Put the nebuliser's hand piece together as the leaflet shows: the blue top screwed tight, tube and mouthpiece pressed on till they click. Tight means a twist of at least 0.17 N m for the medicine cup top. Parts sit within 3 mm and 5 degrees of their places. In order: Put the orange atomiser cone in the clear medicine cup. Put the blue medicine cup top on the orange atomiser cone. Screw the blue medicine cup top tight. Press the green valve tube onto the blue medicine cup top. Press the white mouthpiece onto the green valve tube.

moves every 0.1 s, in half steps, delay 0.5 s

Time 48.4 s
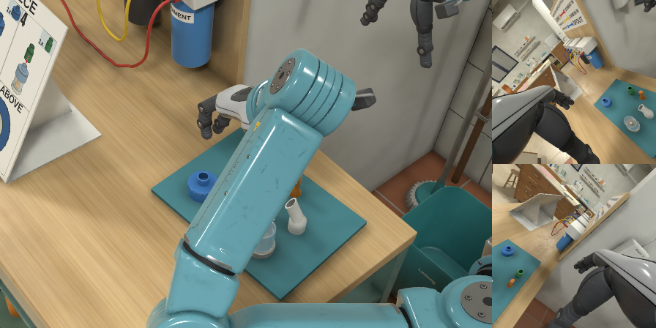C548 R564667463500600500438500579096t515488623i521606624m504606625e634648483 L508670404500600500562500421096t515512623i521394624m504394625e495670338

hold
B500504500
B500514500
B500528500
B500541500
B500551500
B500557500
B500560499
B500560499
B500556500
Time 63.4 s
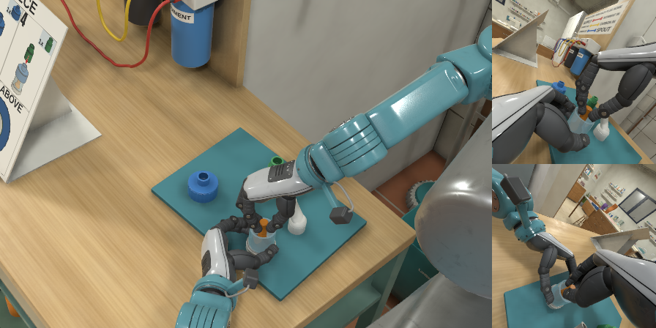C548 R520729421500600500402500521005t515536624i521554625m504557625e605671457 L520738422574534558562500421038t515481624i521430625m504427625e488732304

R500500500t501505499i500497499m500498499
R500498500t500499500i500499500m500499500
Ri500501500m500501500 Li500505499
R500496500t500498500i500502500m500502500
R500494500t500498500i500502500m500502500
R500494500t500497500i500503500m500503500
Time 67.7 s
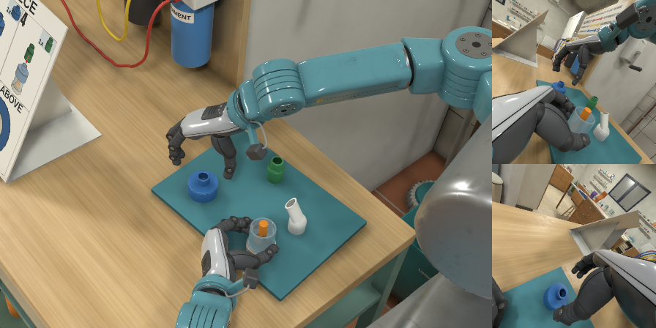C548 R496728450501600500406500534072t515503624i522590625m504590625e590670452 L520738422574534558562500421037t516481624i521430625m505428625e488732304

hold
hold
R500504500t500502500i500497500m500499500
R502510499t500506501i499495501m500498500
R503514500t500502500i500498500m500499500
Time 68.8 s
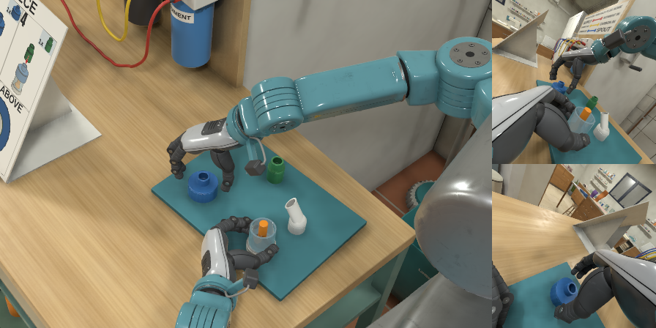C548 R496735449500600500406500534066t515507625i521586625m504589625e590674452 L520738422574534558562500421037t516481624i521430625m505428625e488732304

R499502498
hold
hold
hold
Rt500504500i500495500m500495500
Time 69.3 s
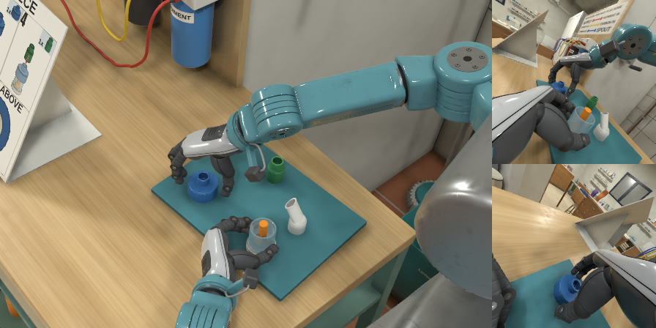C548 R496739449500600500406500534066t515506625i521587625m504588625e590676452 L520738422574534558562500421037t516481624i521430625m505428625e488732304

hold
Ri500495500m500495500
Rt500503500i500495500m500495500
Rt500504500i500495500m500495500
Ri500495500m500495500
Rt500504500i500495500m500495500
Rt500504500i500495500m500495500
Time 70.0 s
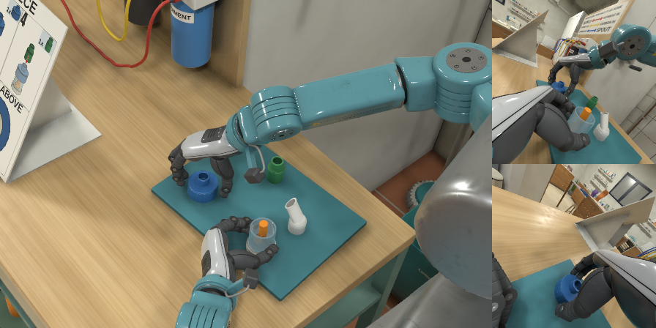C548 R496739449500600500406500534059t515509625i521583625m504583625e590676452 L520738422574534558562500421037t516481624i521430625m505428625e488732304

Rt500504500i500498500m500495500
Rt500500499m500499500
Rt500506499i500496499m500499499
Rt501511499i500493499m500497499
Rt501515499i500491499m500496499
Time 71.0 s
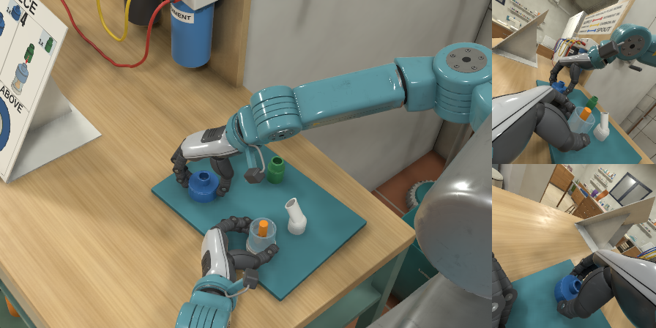C548 R496739449500600500406500534045t515515624i521574625m504575625e590676452 L520738422574534558562500421037t516481624i521430625m505428625e488732304

R501492502
R501482502
R500476500
R502476499
R501472502
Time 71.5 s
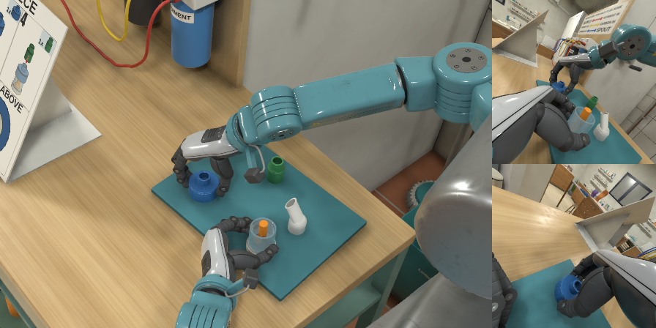C548 R496739449500600500406500534044t515515624i521573625m504574625e590676452 L520738422574534558562500421037t516481624i521430625m505428625e488732304

R500470503
R500470500
R500468500
R500464500
R500462500
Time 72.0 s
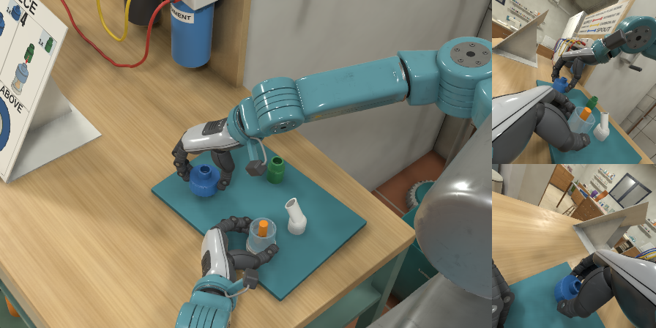C548 R496734449500600500406500534044t515515624i521573625m504574625e590674452 L520738422574534558562500421037t516481624i521430625m505428625e488732304

R502464499
R506466495
R511474488500496500500
R514480483500490500500
R519488476500484500500
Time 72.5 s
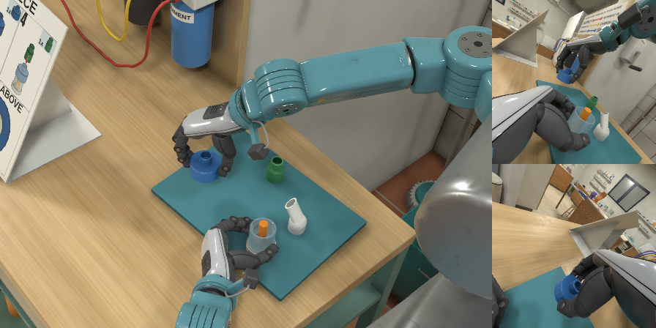C548 R496726449500600500406500534044t515515624i521573625m504574625e591670453 L520738422574534558562500421037t516481624i521430625m505428625e488732304

R526494472500482500500
R529498469500482500500
R528500468499484498500
R526500466499482498500
R526500466500482500500
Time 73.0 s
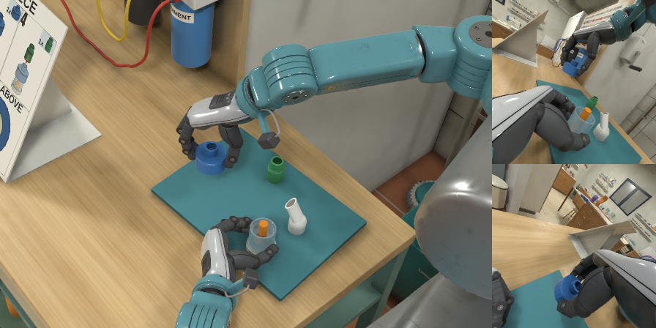C548 R499718447500600501404500530044t515515624i521573625m504574625e593666454 L520738422574534558562500421037t516481624i521430625m505428625e488732304

R528502468500482500500
R528502468499482498500
R528500468499484498500
R526500469500484500500e520494504
R525500470498484501500e520494504
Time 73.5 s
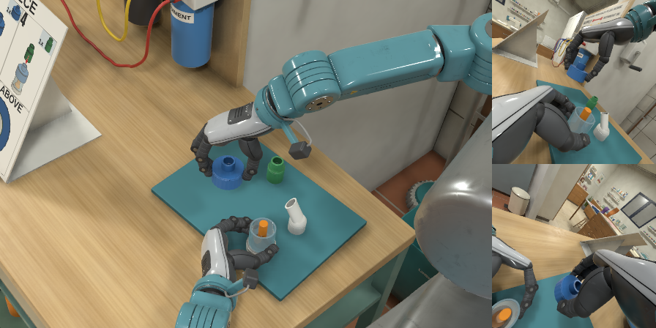C548 R506718438500600501401500513044t515515624i521573625m504574625e599665456 L520738422574534558562500421037t516481624i521430625m505428625e488732304

R526500472499484498500
R524502473499484498500t500515498
R521502476500486500500
R520506480500488500500
R517508483500488500500
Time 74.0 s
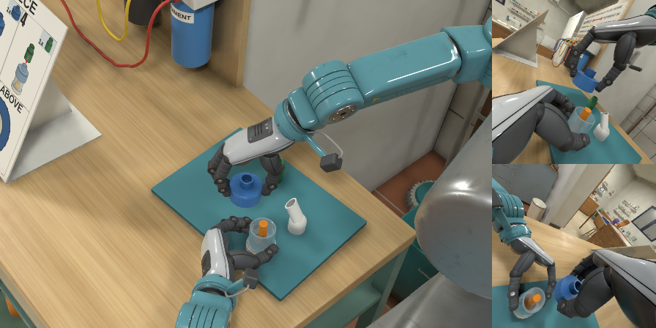C548 R514718429500600501400500497044t515515624i521573625m504574625e606665457 L520738422574534558562500421037t516481624i521430625m505428625e488731304

R514510485499492498500
R509512489 Li501505499m499504499
R506516495
R502518499
R500512500
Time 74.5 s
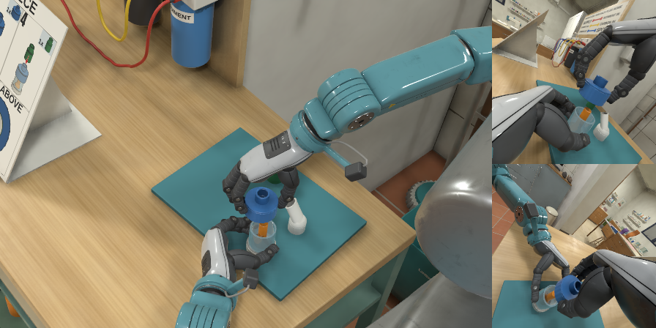C548 R519719424500600501401500485044t514515624i521573625m504574625e609665458 L520738422574534558562500421037t516481624i521430625m505428625e488732304

hold
hold
R499504498
R499506498
R499508498
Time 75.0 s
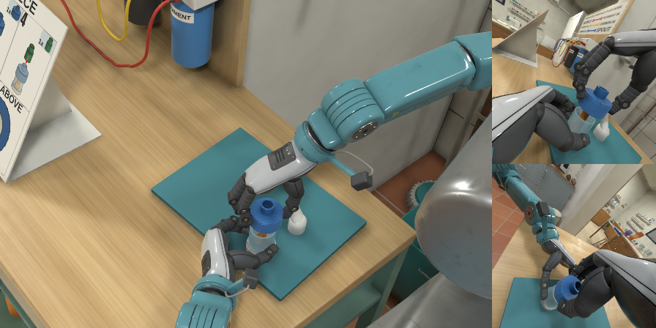C548 R521722422500600500401500483044t514515624i521573625m504574625e610667458 L520738422574534558562500421037t516481624i522430625m504428625e488732304

R499508498
R499508498
R500508500
R500510500
R500510500
R500510500
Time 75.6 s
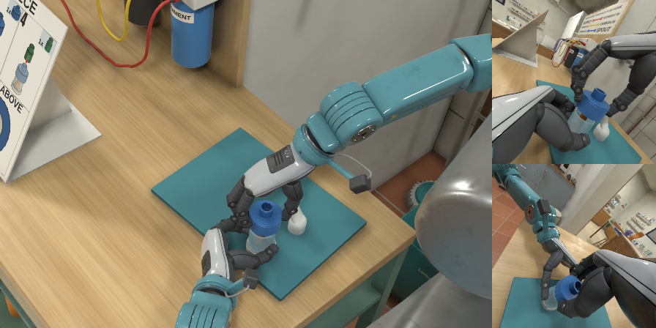C548 R520724421500600500401500483044t514515624i521573625m504574625e609668458 L520738422574534558562500421037t516481624i522430625m504428625e488732304

R500508500
R500508500
R500506500
hold
hold
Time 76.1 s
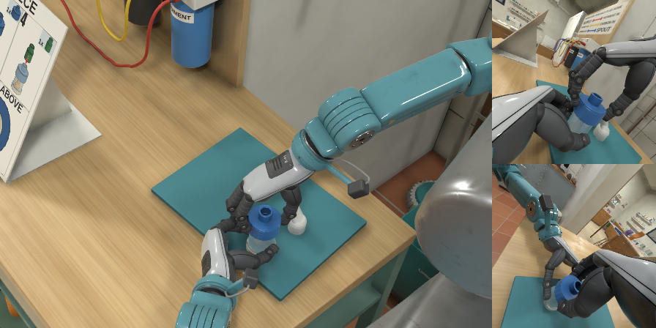C548 R520726421500600500401500483044t514515624i521573625m504574625e609669458 L520738422574534558562500421037t516481624i522430625m504428625e488732304

R500504500t502520497i500488498m501493498 Lt501485498i499508498m500505499
Rt502521496i500487497 Lt501480496i499511497m500507498
R501506502
Rm500493498 Lt502479496i499513497m500509498
R500508500
hold
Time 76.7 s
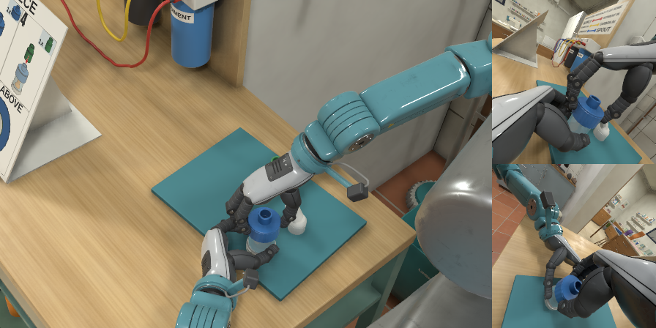C548 R520727421500600500401500483044t514515624i521573625m504574625e609670458 L520738422574534558562500421037t516481624i522431625m504428625e488732304

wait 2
R498508501500516500500
R498508501500530500500
R500508500500538500500
R500508503500540500500
R500508503500540500500t503522496
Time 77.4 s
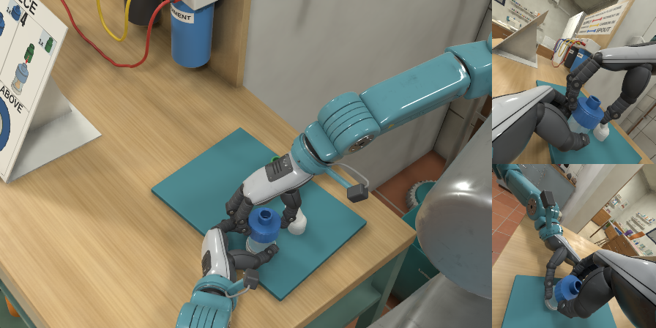C548 R520728421500600500401500483043t515515624i522573625m504573625e609670458 L520738422574534558562501421036t515481625i521431625m504428625e488732304

R501508502500540500500
R500508503500540500500
R498508501500540500500
R498508501502540499500
R498508501500540500500
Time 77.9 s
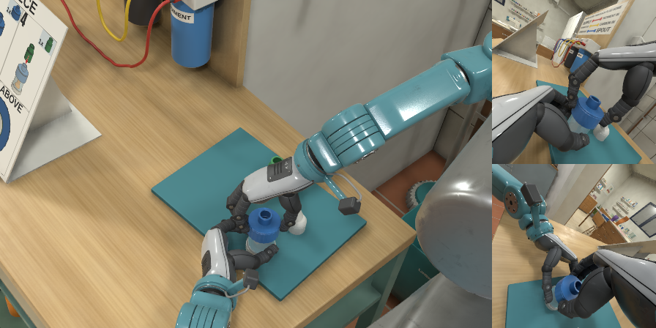C548 R520728421500600500400500507043t514515624i522572625m504573625e607672458 L520738422574534558561501421036t515481625i521431625m504428625e488732304

R500508503500540500500
R501508502500540500500
R498508501500542500500t504521496
R498508501500542500500
R498508501502540499500
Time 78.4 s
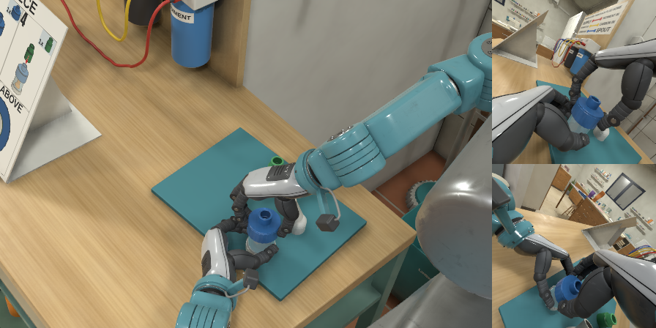C548 R520728422500600501411500545043t514515624i522572625m504573625e600675455 L520738422574535558561501421036t515481625i521431625m504428625e488732304

R498508501500540497500 Lt504479495
R500508500499540498500e464498483
R500508500500540500500e464480483
R498508501500540500500e464470483
R498508501500540500500e466476482
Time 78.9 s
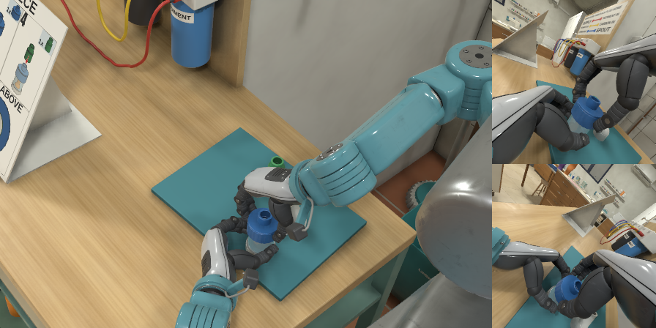C548 R520728422499600500430499571043t514515624i522572625m504573625e593676453 L520738422574535558561501421036t515481625i521431625m504428625e488732304

R500508503500540500500e464474481
R500508500502536499500e466470479
R500508500502524499500e477480486
Rt505522497i499488498
hold
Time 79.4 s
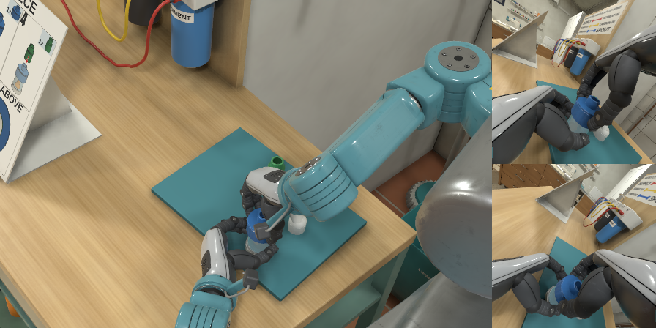C548 R519728422500600500459500591043t514515624i521572625m504573625e584673449 L520738422574535558561501421036t515480625i521431625m504428625e488731304

hold
R498508501500516500500e489488491
R498508501500534500500e474472480
R500510500499540498500e469466474
R500510500499540498500e472468474
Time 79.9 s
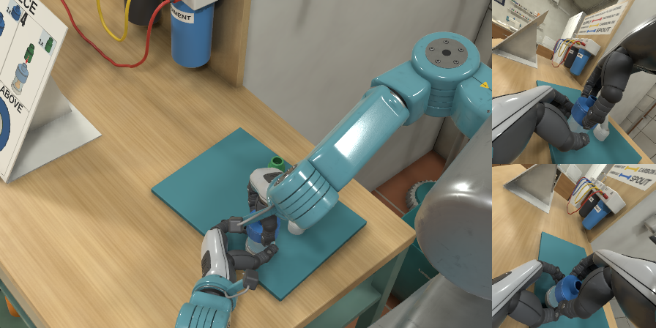C548 R520728423500600501482499598043t514515624i521572625m504573625e578668445 L520738422574534558561501421036t515480625i521431625m504428625e487732304

R500508503500542500500e471480472
R498508501500542500500e475496477
R498508501500542500500e477508480
R500508500500540500500e483528486
R500508500500540500500e486540491
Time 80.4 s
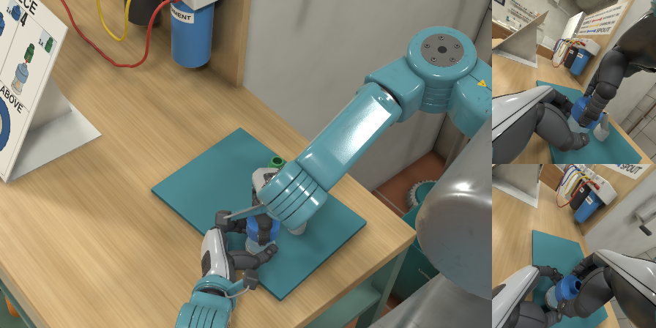C548 R520728423500600500504500600043t515515624i521573625m504573625e573661440 L520738422574535558561501421035t515480624i521431625m504428625e488731304

R500508500500540500500
R500508500500542500500
R498508501500542500500
R498508501500540500500
R500508500500540500500e488506486
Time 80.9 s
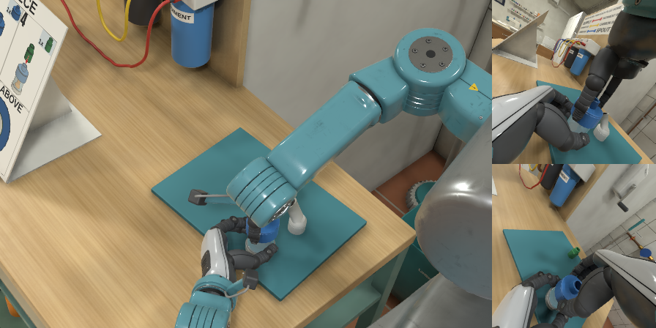C548 R520728423500600500540500592043t515515624i521573625m504573625e568663437 L520738422574535558561501421035t516480624i521431626m504428625e487732304

R500508500500542500500e492500488
R500508500500542500500e488502486
R500508500500540500500e491502489
R500508500498540501500t502521496i499486497e493502492
R498508501498542501500e493506492
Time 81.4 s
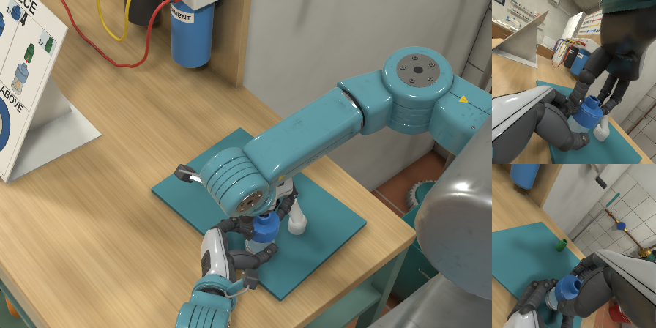C548 R520728423500600500567500574043t515515624i521573625m504573625e566667434 L520738422574535558561501421035t516480624i521431626m504428625e487732304

R500508500500538500500e493508492
R500508500500524500500e496506495
hold
hold
hold
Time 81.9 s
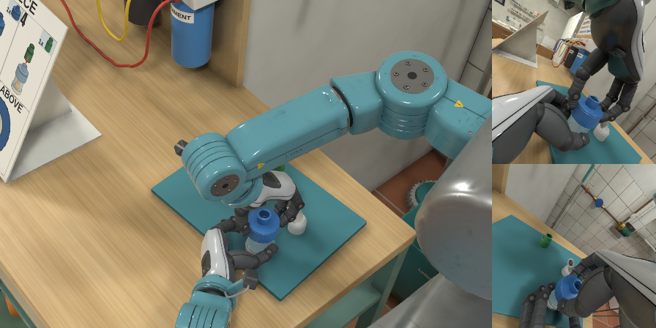C548 R521728423500600500589500545043t515515624i521573625m504573625e563666431 L520738422574534558561501421035t516480624i521431626m504428625e487732304

Rt502511499i500493499m500496499
R498506501t499500500i500499500m500499500
Rt500499500i500501500m500501500
R500504500t500499500i500502500m500502500
R499502498t501498500i500502500m500502500
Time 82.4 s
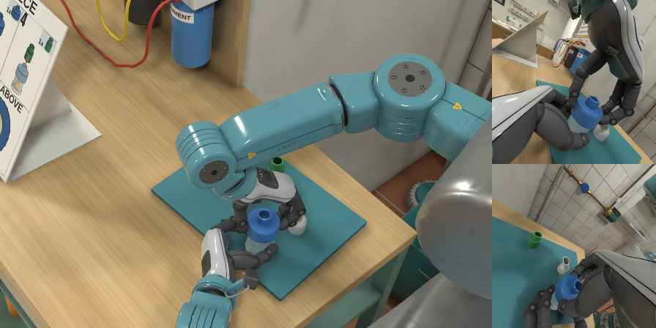C548 R521728423500600500596500528043t515515624i521573625m504574625e563667431 L520738422574534558561501421035t516480624i521431626m504428625e488731304

R499500496t500498500i500502500m500503500
Rt500493500i500511500m500509500
R500500497500498500500i500513499m500509500
R500500497500482500500t501496500i500509499
R500502500500462500500i500502500 Lt500480496i500514496m499508498
R500502500500448500500e509496511
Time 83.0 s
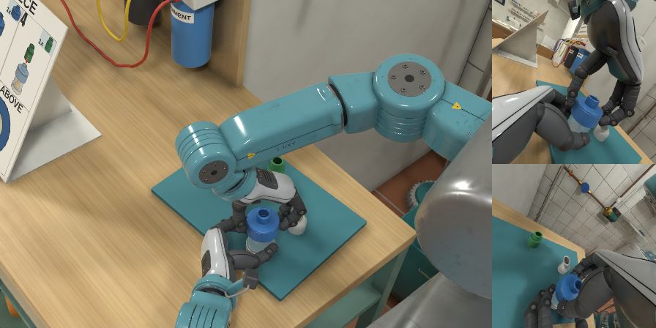C548 R521728423500600500596500528049t515513624i521576626m504576625e563667431 L520738422574534558562500421035t517480624i521431626m504428625e488732304

R500500500500438500500i500498500
R500500500500430500500i500499500e513502518
R498500501500426500500
R500500500500420500500e526490527
R501498502500416500500t500501500
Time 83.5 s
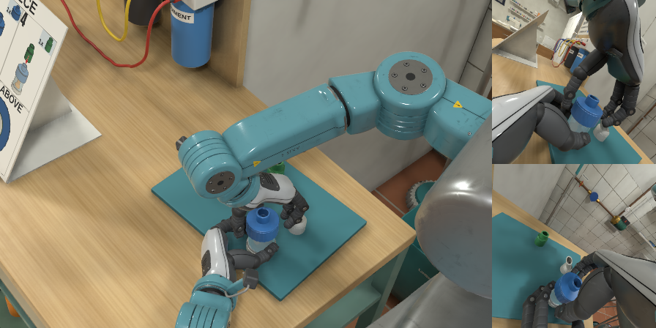C548 R521729422500600500589500545065t515507624i521588625m504586625e563666431 L520738422574534558562500421035t517480625i521431626m504429625e488732304

R500500500500412500500
R500500500500410500500
R500500500500408500500
R500500500500408500500
R500500500500408500500
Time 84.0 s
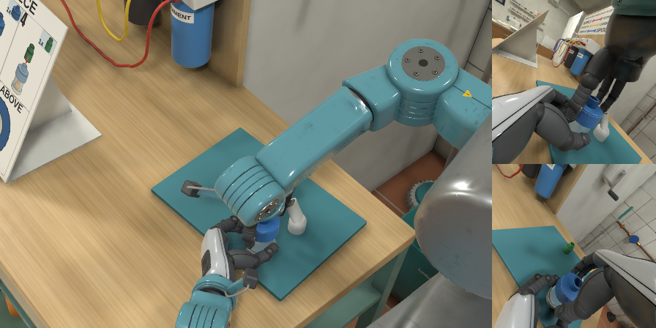C548 R520728422500600500541500591065t515507624i521587625m504586625e567664436 L520738422574534558562500421036t517481625i521431625m503429625e488732304

R500500500499408498500
R501500502499410498500
R501500502500412500500 Lt499479495i500513496
R500500500498416501500
R500500500498422501500
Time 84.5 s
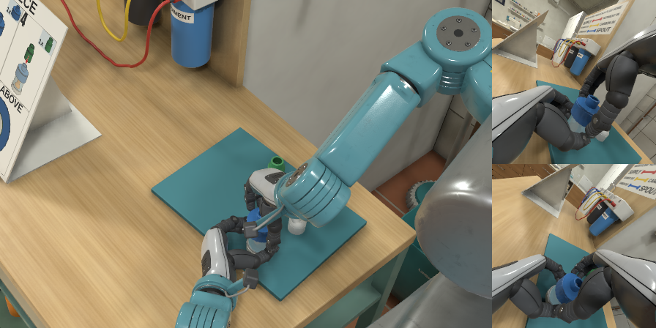C548 R520728422500600500461499592064t515507624i521587625m504586625e579657445 L520738422574534558561500421036t517481625i521431625m503429625e488732304

R500502503500428500500e539482508
R500502503499434498500
R498500501499442498500
R497500500498452501500m501501500
R497500500498472501500m501502501
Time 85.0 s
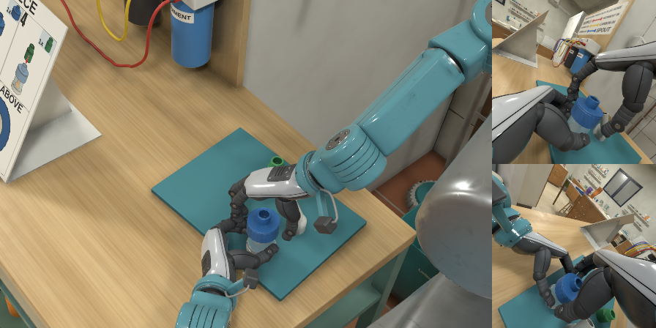C548 R520728422500600501407500536064t515507624i521586625m504586625e597654454 L520738422574534558562500421036t516481625i522432625m503429625e488732304

R500500500500490500500
Rm501503501
hold
hold
R499500498t500505500i500495500m500495500
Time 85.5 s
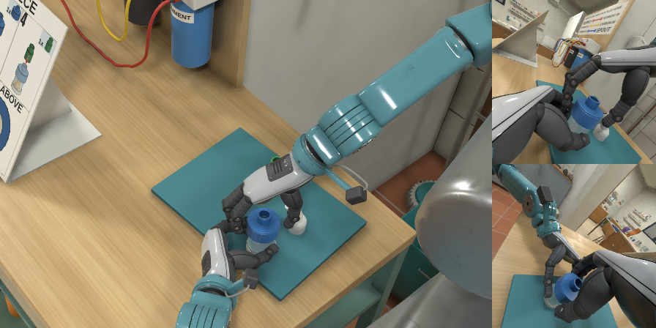C548 R520728422500600500401500485063t515507624i521586625m504585625e603649454 L520738422574534558562500421036t516481625i522432625m503429625e488732304

R497500497
Rt500505500i500495500m500495500
Rt500504500i500495500m500495500
R500500500t500504500i500495500m500494500
Rt500504500i500495500m500494500
Rt500499500i500495500m499494500
Ri500495500m499499500
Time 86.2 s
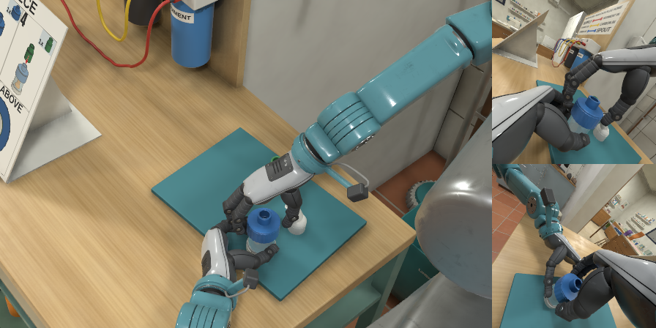C548 R520728422500600500401500483057t515511624i521583625m505582626e603648454 L520738422574534558562500421036t516481625i522432625m503429625e488732304

Rt500505500i500498500m500499499
Rt500514498i500495499m500497498
Rt501521497i500490498m500494498
Rt501521496i500489497m500493498
R500500500500502500500t501521496i499487497m501491498
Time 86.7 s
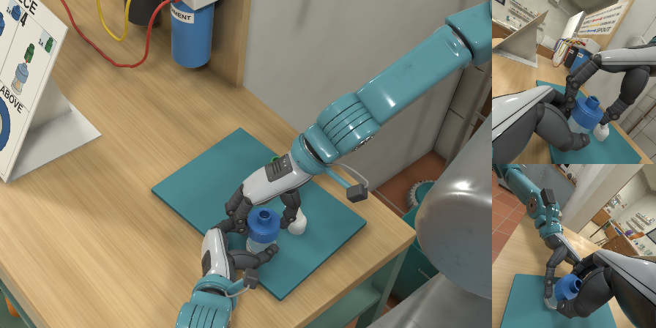C548 R520728422500600500401500483047t515513624i521575625m504574626e603648454 L520738422574534558561500421036t516481625i522432625m503429625e488732304

R500502500500516500500
R500504500500530500500
R500504500500538500500
R500504500500540500500
R498504501500540500500
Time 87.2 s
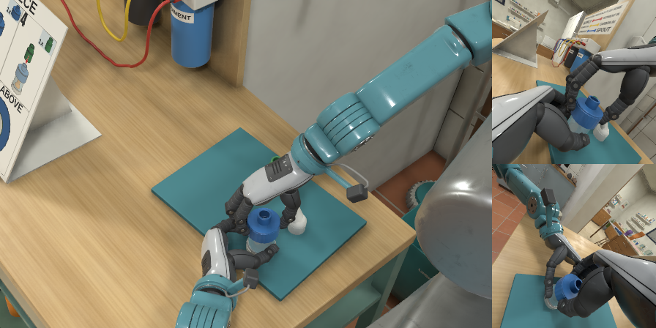C548 R520728422500600500401500483044t515516624i522575625m504575625e603648454 L520738422574534558562500421036t516481625i522432625m503429625e488732304

R498504501500540500500
R498504501500540500500 Lt502479495m501508497
R500504503500540500500e475504493
R498504501500540500500
R498504501500540500500
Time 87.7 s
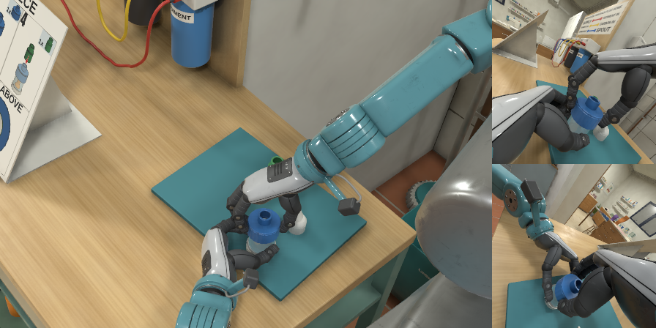C548 R520728422500600500400500508043t515516624i521574625m504574625e602652455 L520738422574534558561500421036t515481625i522432625m503429625e488732304

R500504500500540500500
R500504500500540500500
R498504501502540499500
R498504501502538499500
R500504500500524500500
